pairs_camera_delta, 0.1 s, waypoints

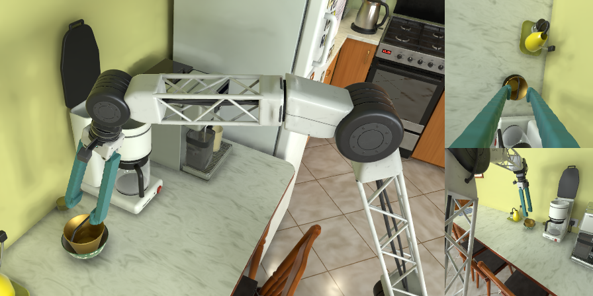R -376 161 1092, -37 64 67, -83 -56 8, 54. Camera 1042, 9 -78 -62

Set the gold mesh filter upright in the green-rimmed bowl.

position x=+19 y=-31 z=-34 rotation rx=+0.1 ry=-0.3 rz=-0.3 grip=+18
